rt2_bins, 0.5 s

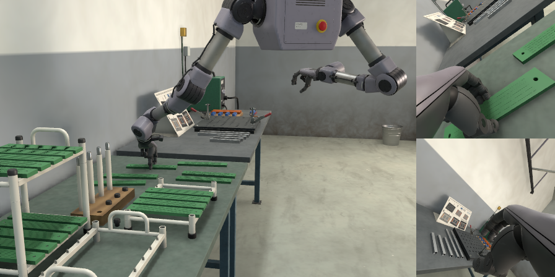R 394 -282 350, 62 11 -78, 74 24 63, 43, tips 15 18 124, 23 76 125, 5 76 125, -11 40 66, -27 38 59. L 438 462 15, 1 0 -100, -89 45 -1, 36, tips 15 -17 124, 22 -68 125, 5 -69 125, -11 -40 63, -27 -38 57. Base. Camera -1440 936 556, 91 -36 -21, -37 -93 0

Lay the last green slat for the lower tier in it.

0 128 128 128 128 128 128 140 128 128 128 128 128 128 128 128 128 128 128 128 128 128 128 128 128 145 128 128 128 197 127 141 134 128 123 130 128 123 131 128 128 125 128 128 126 128 128 128
